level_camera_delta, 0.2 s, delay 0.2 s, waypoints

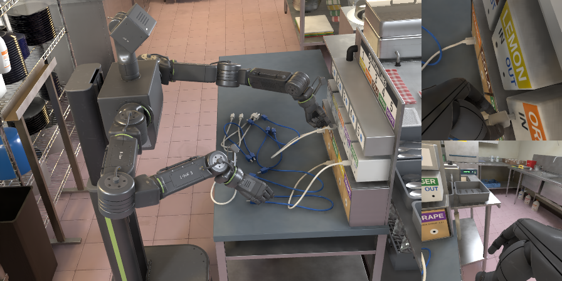R 78 966 1148, 37 82 44, 76 0 -65, 18, tips 12 18 105, 13 60 105, 6 37 62, -8 34 55, -18 33 50. L 346 984 1518, 60 53 -61, 1 -76 -65, 4, tips 12 -28 104, 13 -51 105, 6 -37 53, -9 -36 47, -18 -36 43. Base. Camera 1178, -5 55 83, 100 9 0

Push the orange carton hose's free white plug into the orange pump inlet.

R500500500500500500499t501501499i500500500m500500500r500500500l500500500 L504500500500500499496t504472487i506529485m500500500r501501501l501501501 B500500500
